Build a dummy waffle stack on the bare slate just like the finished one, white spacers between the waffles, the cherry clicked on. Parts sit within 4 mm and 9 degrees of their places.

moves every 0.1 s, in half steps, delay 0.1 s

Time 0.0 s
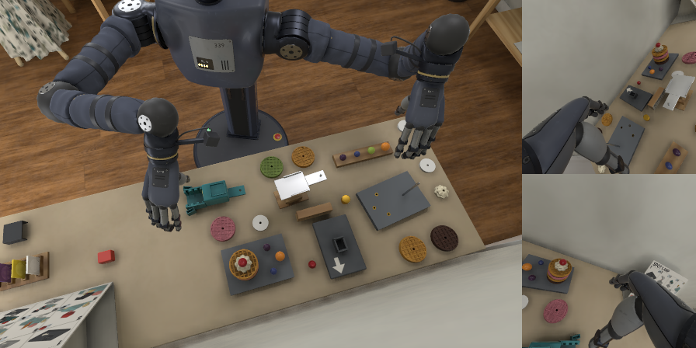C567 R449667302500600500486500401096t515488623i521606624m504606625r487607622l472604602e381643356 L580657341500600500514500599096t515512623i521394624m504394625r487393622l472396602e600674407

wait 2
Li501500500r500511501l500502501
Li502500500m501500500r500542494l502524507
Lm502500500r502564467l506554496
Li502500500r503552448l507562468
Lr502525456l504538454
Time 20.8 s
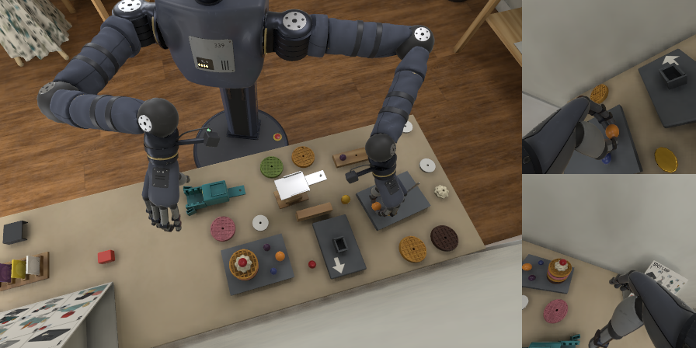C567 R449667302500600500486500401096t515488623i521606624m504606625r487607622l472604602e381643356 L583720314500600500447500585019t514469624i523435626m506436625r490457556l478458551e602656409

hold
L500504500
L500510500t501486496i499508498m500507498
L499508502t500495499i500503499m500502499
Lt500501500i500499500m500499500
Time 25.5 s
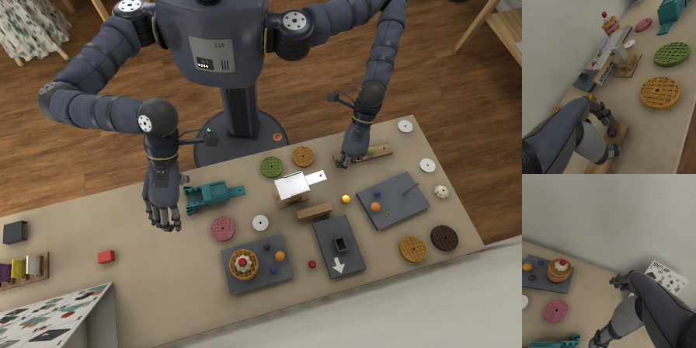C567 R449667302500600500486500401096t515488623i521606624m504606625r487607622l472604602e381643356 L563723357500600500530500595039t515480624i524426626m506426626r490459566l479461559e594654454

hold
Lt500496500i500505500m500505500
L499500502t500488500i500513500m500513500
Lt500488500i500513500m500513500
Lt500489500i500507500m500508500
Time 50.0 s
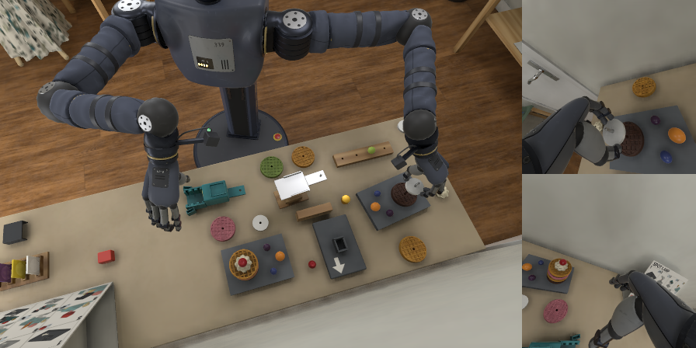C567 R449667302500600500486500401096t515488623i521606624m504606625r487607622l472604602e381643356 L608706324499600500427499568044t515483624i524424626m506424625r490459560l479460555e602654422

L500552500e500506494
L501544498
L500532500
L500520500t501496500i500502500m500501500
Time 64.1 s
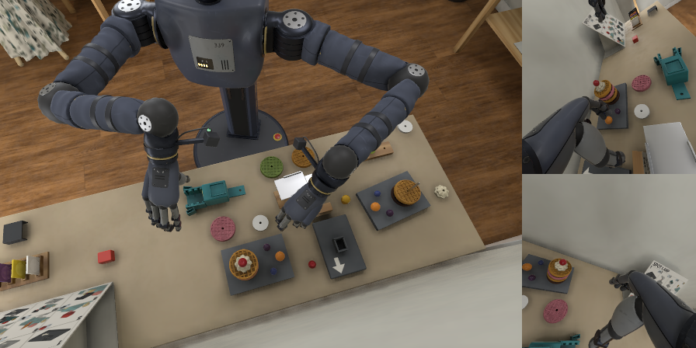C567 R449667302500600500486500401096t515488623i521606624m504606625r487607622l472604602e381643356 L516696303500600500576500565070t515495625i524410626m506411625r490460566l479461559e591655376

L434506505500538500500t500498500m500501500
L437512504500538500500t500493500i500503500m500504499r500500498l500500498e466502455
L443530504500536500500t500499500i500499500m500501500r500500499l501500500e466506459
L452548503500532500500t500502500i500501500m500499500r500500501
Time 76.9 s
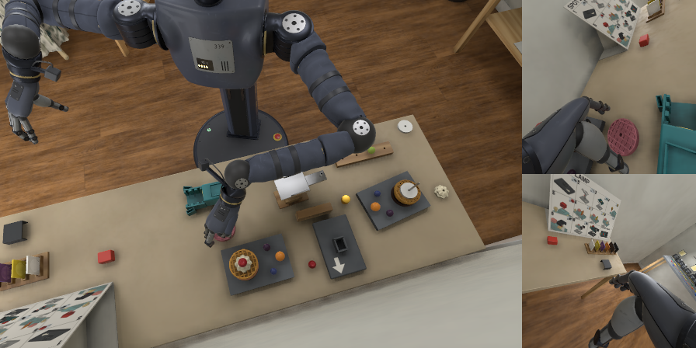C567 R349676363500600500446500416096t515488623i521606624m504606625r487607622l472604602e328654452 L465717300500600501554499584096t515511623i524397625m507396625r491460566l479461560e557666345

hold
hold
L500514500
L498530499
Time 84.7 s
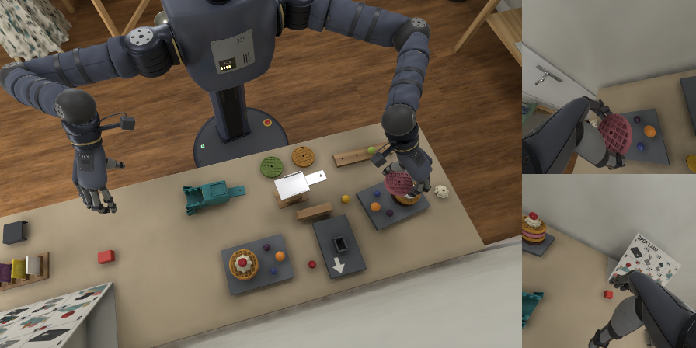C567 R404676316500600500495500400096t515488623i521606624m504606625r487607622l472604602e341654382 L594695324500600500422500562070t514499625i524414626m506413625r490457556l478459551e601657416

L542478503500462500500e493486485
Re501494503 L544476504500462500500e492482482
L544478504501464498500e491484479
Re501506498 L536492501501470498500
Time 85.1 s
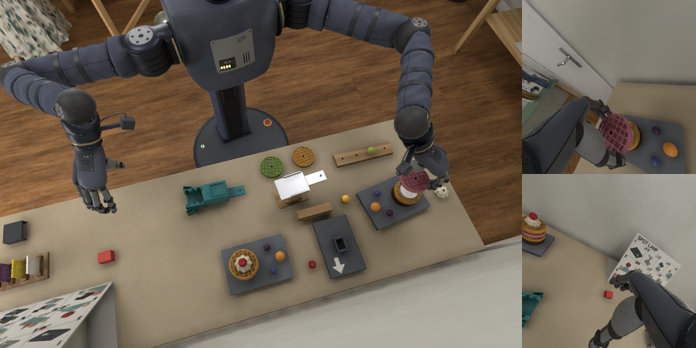C567 R404676316500600500495500400096t515488623i521606624m504606625r487607622l472604602e341653383 L604691324500600500408500538070t514499625i524414626m506413625r490457556l478459551e600654413

L528506500500480500500
L515518501500490500500e498502495
L504520501
L499514502
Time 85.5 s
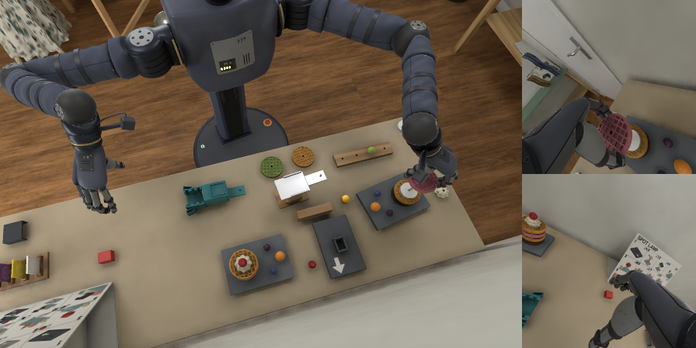C567 R404676316500600500495500400096t515488623i521606624m504606625r487607622l472604602e342654382 L608692324500600500403500526070t514499625i524414626m506413625r490457556l478459551e599654411

L500504500500500500500
L500500500
Lt502487501
hold
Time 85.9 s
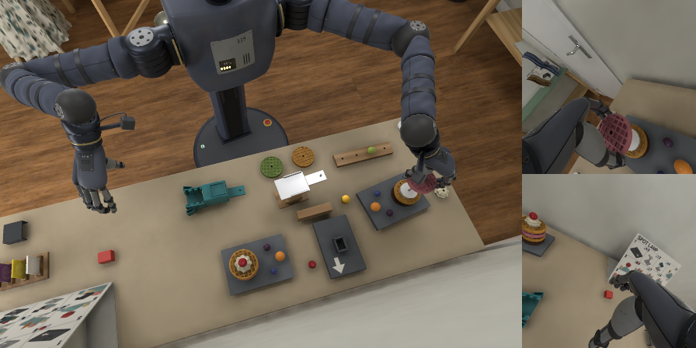C567 R404676316500600500495500400096t515488623i521606624m504606625r487607622l472604602e342654382 L608694324500600500403500526070t514499625i524414626m506413625r490457556l478459551e599654411

L501504498
L501510498
L499514497
L501512498
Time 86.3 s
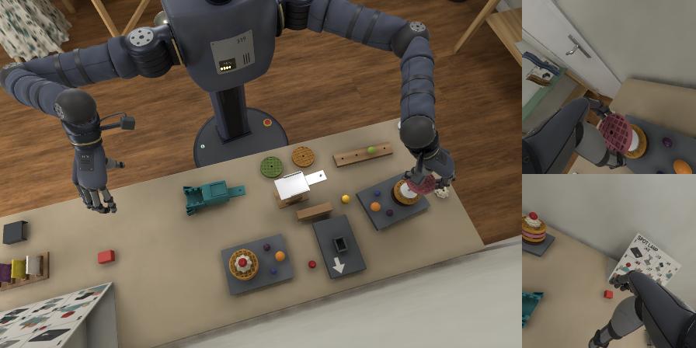C567 R404676316500600500495500400096t515488623i521606624m504606625r487607622l472604602e342654382 L608695324500600500403500526070t516499625i524414626m506414625r490457556l478459551e599655411

L500510500
L500510500t499486501
hold
hold
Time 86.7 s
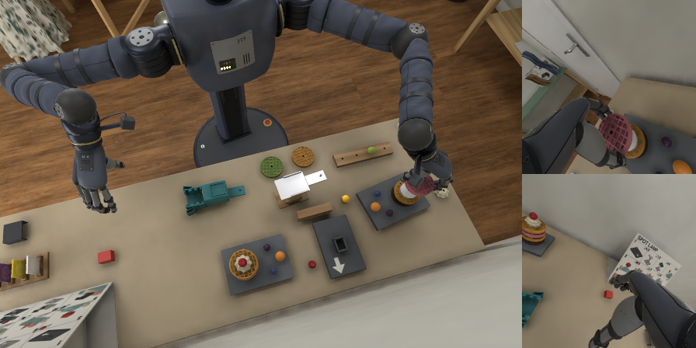C567 R404676316500600500495500400096t515488623i521606624m504606625r487607622l472604602e342654382 L608698324500600500403500526070t515499625i524414626m506414625r490457556l478459551e599656411

hold
hold
hold
L500512500
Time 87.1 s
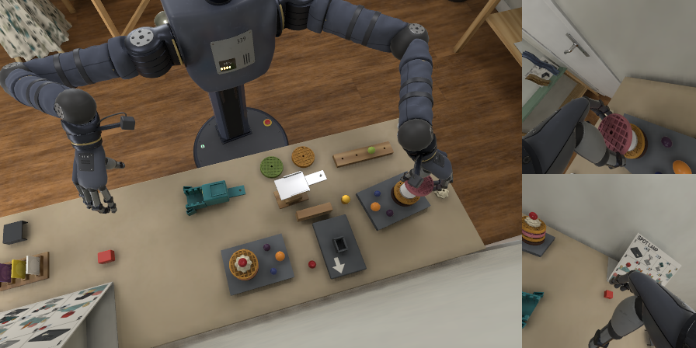C567 R404676316500600500495500400096t515488623i521606624m504606625r487607622l472604602e342654382 L608698324500600500403500526070t514499625i524414626m506413625r490457556l478459551e599656410

L500526500
L502540501
L500548500
L500546500t502486501
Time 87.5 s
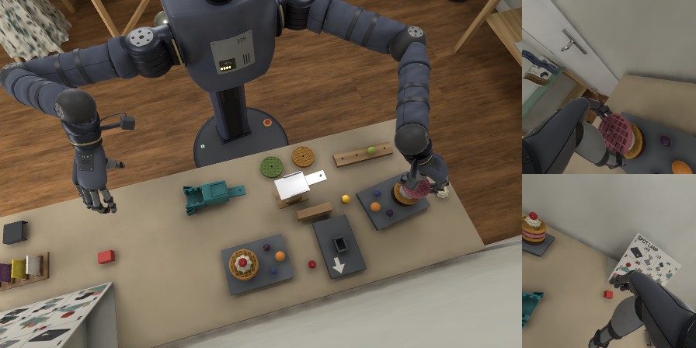C567 R404676316500600500495500400096t515488623i521606624m504606625r487607622l472604602e342654382 L609704324500600500403500526070t514499625i524414626m506413625r490457556l478459551e599658411

L498538499
L500528500
L500520500t501490501i499505500m500505499
L500510500t500497500i500502500m500502500
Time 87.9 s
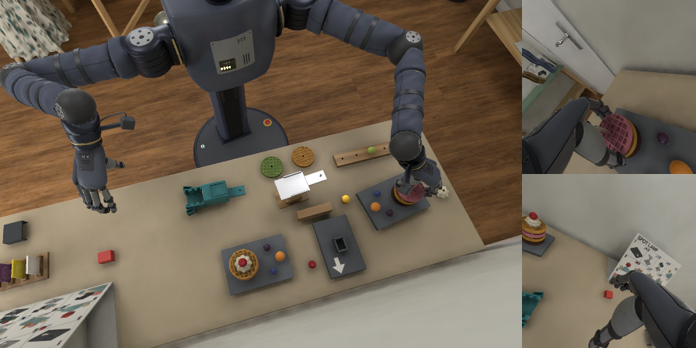C567 R404676316500600500495500400096t515488623i521606624m504606625r487607622l472604602e342654382 L609711324500600500403500526070t515499625i524414626m506414625r490457556l478459551e599662411

Lt500501500i500499500m500499500
Lt500502500i500498500m500498500
Lt500503500i500496500m500496500
Lt500503500i500495500m500496500
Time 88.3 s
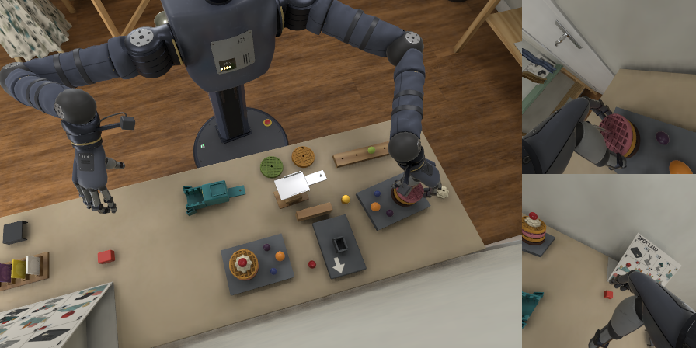C567 R404676316500600500495500400096t515488623i521606624m504606625r487607622l472604602e342654382 L608712324500600500403500526075t515501625i524412626m506412625r490457556l478459551e599663411

Lt500508499i500488500m500487500r500502503l500501501
Lt500506499m500489500r500501503l501502505
Lt500503500r500502506l500501504
Li500498500r500501503l500501503
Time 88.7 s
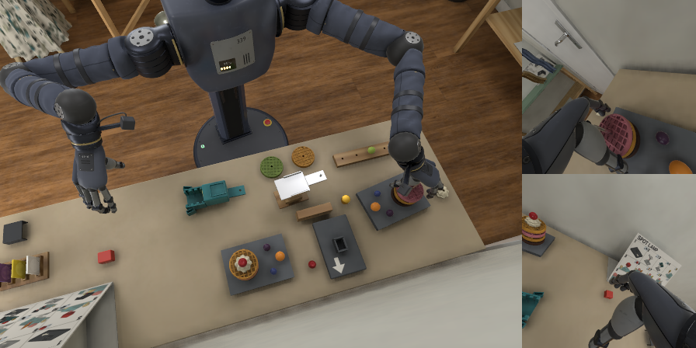C567 R404676316500600500495500400096t515488623i521606624m504606625r487607622l472604602e342654382 L608712324500600500403500526094t515509624i524400626m506400625r490458559l478460554e599663411

Lr500500502l500500502
Lr500500502
Ll501500502
Lr500500502
Lr500500502l500500502
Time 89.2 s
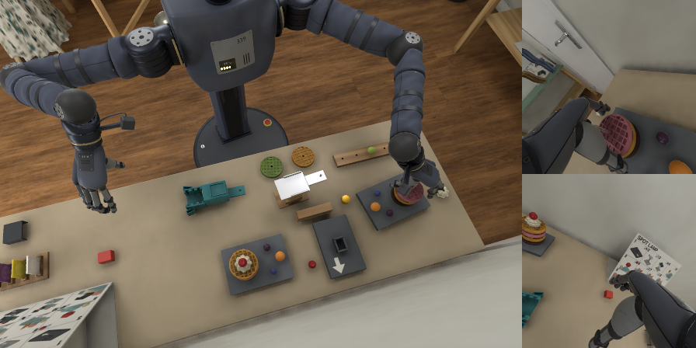C567 R404676316500600500495500400096t515488623i521606624m504606625r487607622l472604602e342654382 L608712324500600500403500526094t515508624i524399626m506399625r490459563l479461558e599663411

L500496500r500500502l500500502
L499474502
L499448502r500501501e502474501
L502422507e505460504
L506414519500502500500t500498500i500501500m500502500
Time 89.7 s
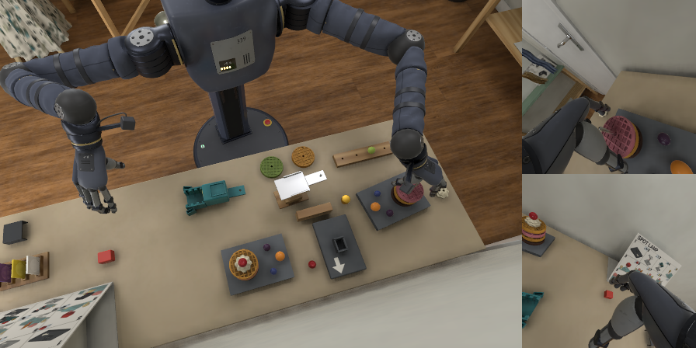C567 R404676316500600500495500400096t515488623i521606624m504606625r487607622l472604602e341654382 L609707324500600500403500526094t515508624i524399626m506399625r490459565l478461559e599660411

L514452552500508500500i500502500
L522500588500512500500t500496500i500502500m500504500
L526528606502514501500i500503499
L525530604501514503500t500496501i500501500
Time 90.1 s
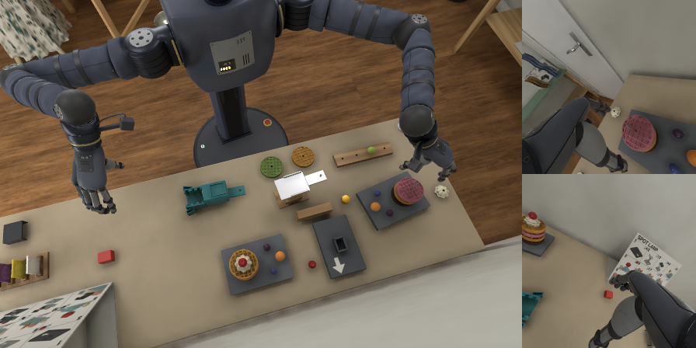C567 R404676316500600500495500400096t515488623i521606624m504606625r487607622l472604602e342655382 L611697334501600500405501530089t515505624i524401626m506401625r490460566l478461559e604657422

L523530603501514503500t500498500i500501500m500503500
L521530602500514500500m500501500e510498621
L522530605500514500500t500494500i500503500m500503500r500500499l500500499
L523530607502514501500t500497500i500503500m500505500r500500501l501500500
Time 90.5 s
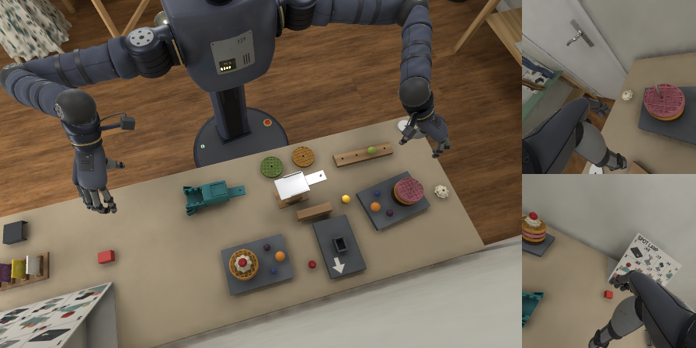C567 R404676316500600500495500400096t515488623i521606624m504606625r487607622l472604602e342654382 L616703357500600500408500540083t515501625i524402626m506404625r490460566l478461559e608658447

L525528608502514501500t500497500i500503500
L526526602500514500500t500497500i500503500m500505500r500500501l500500501
L522532594500514500500i500503500
L517538579499512502500i500503500
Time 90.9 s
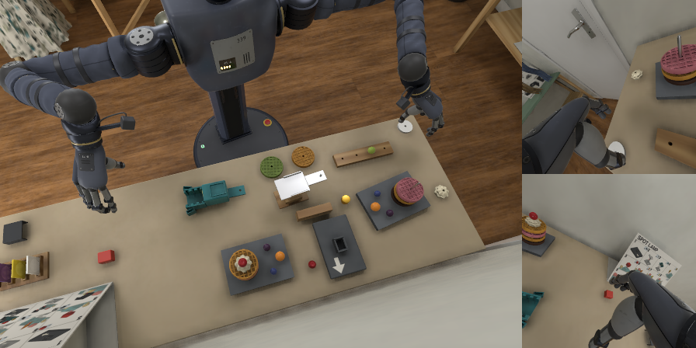C567 R404676316500600500495500400096t515488623i521606624m504606625r487607622l472604602e341654382 L621710379500600500413500550075t515497625i524406626m506409625r490460566l479461560e604656473

L509542548i500503500m500501500
L504540519i500503500
L502526501t500499500i500499500m500502500r500500499l500500499
L501508498t500493500i500501500m500504500r500500498l501500498
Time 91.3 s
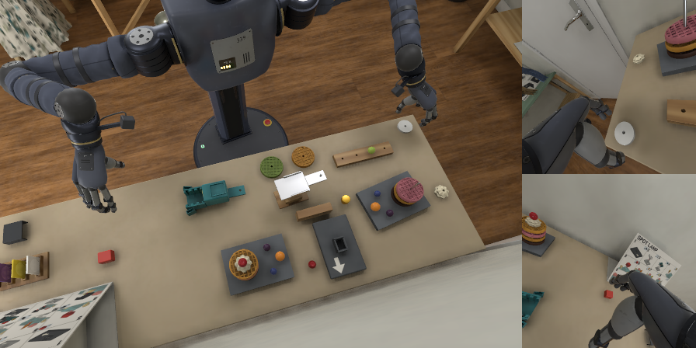C567 R404676316500600500495500400096t515488623i521606624m504606625r487607622l472604602e341654382 L623718391500600500416500554070t515496625i524410626m506411625r490460566l478461560e599654484

Lt500500499i500499500m500501500r500500499l501500500
Lt500495500i500504500m500503500r500500499l500500499
Lt500501500i500499500m500499500r500500501l500500501
Lt500502500i500501500m500498500
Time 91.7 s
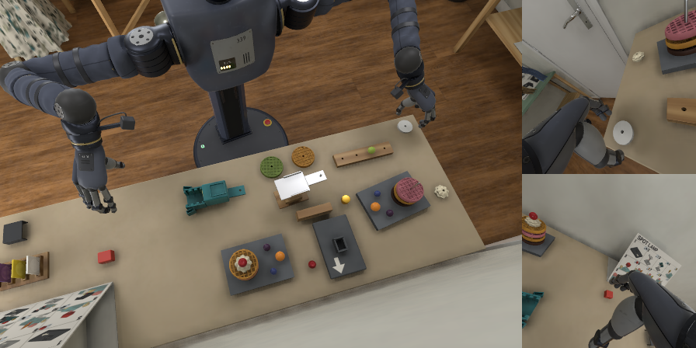C567 R404676316500600500495500400096t515488623i521606624m504606625r487607622l472604602e341654382 L623719391500600500416500554064t515492624i524411626m506414625r490460565l479461559e599654484

L500508496
L497520490
L498530489
L500536494
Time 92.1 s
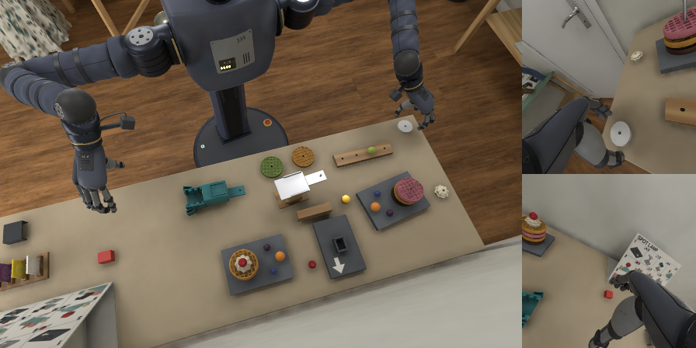C567 R404676316500600500495500400096t515488623i521606624m504606625r487607622l472604602e341654382 L623722389500600500416500554068t515494624i524411626m506412625r490460566l479461560e600654483

L501532498
L500524500
L499514502
hold
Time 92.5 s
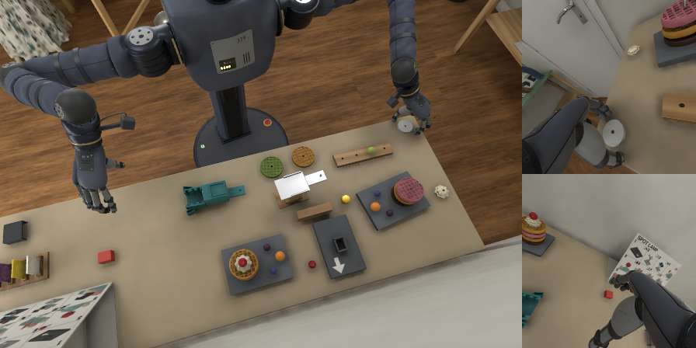C567 R404676316500600500495500400096t515488623i521606624m504606625r487607622l472604602e341654382 L623728389499600500416500554068t515494624i524411626m506412625r490460566l479461560e601655480

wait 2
Lt500492500i500506500m500508500
Lt500488500i500510500m500512500
Lt500488500i500510500m500512500
Lt500497500i500510500m500505500
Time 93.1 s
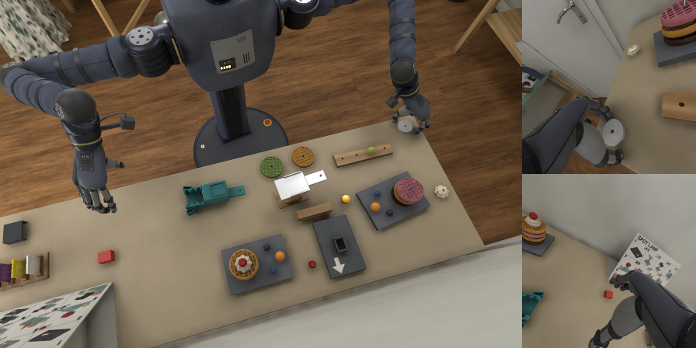C567 R404676316500600500495500400096t515488623i521606624m504606625r487607622l472604602e341654382 L623728389500600500416500554056t515488624i524416626m506418625r490460566l479461560e601655480

Lt500498500i500505500m500505500
Lt501500500i500501500m500501500
Lt501496500m500501500r500500498l500500498
Li500500499r500500497
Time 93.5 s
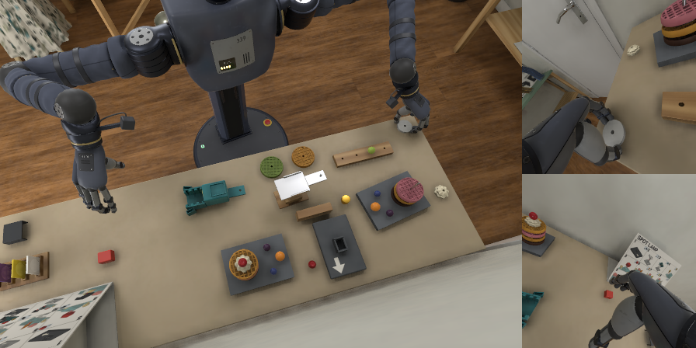C567 R404676316500600500495500400096t515488623i521606624m504606625r487607622l472604602e341654382 L623728389500600500416500554045t515484625i524424626m506424625r490460566l479461560e601655480

Lt500494499i500503499m500502500l500500497
L500492494r500500497
L497476484501502498500m500503500l500499498
L493462463501504498500r500499498l500499498
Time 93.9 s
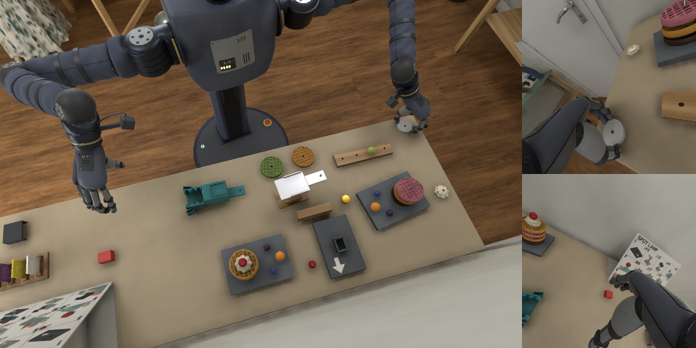C567 R404676316500600500495500400096t515488623i521606624m504606625r487607622l472604602e341654382 L623727388500600500416500554044t515483624i524424625m506424625r490460563l479461557e601655480

L486456437500508500500
L482452418500510500500r500499499
L480448411500510500500
L480448411500510500500
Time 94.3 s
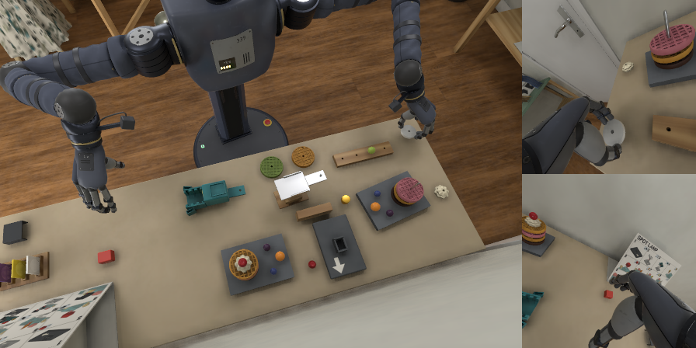C567 R404676316500600500494500400096t515488623i521606624m504606625r487607622l472604602e341654382 L621718376500600500419500558044t515483624i524424625m506424626r490459561l478460555e604657471

L478448410500510500500e516500418
L478450410500510500500e510492416
L478448410500512500500
L476450410500512500500
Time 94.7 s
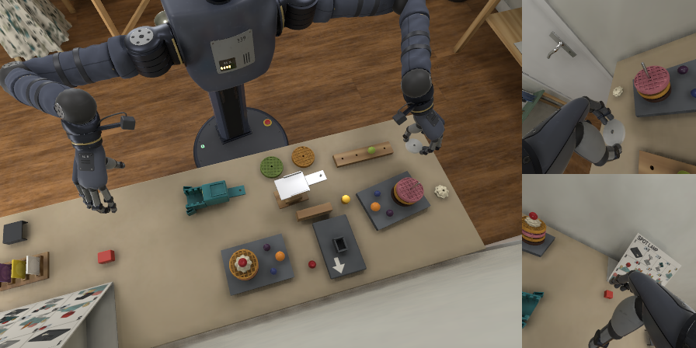C567 R404676316500600500495500400096t515488623i521606624m504606625r487607622l472604602e341654382 L616707357500600500423500564044t515483624i524424625m506424626r490459561l478460555e607658454

L477452408498510499500
L479450409498510499500
L478450410500510500500
L481460420500508500500
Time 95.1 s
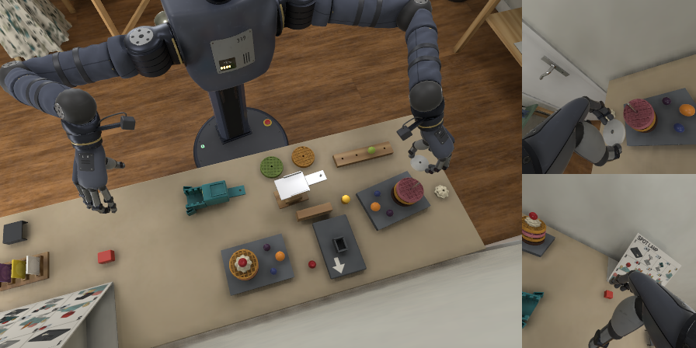C567 R404676316500600500495500400096t515488623i521606624m504606625r487607622l472604602e341654382 L612697338500600500429500570044t515483624i524424625m506424626r490459561l478460555e607656435

L485480439498506499500e483486442
L491500462498506499500
L497514486
L501518498
